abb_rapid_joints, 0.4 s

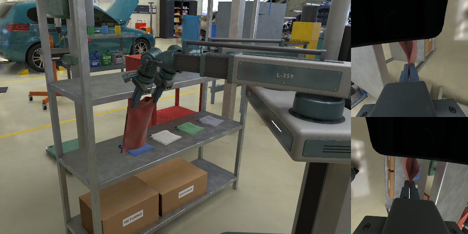R joints -2 9 9 -24 -70 -39, 554 -244 922, 36 -36 -86, 61 -61 51, 2. L joints -26 74 80 11 -61 -112, 635 -164 923, 37 -36 -86, -60 61 -51, 3. Torso joints 638. Camera 447 947 1280, 1 -94 -34, -100 -2 3
T_ROB_R: MoveAbsJ [-1.8,9.1,9.1,-23.6,-69.8,-38.6], vmax, fine, tool0;
T_ROB_R: g_MoveTo 2.3;
T_ROB_L: MoveAbsJ [-26.5,74.3,80.2,10.6,-60.7,-111.6], vmax, fine, tool0;
T_ROB_L: g_MoveTo 2.8;
Set_torso [638.3];

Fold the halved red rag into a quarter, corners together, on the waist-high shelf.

T_ROB_R: MoveAbsJ [-1.3,10.4,10.4,-46.8,-55.2,-27.9], vmax, fine, tool0;
T_ROB_R: g_MoveTo 0.0;
T_ROB_L: MoveAbsJ [-26.6,76.9,82.7,25.5,-38.3,-121.7], vmax, fine, tool0;
T_ROB_L: g_MoveTo 0.0;
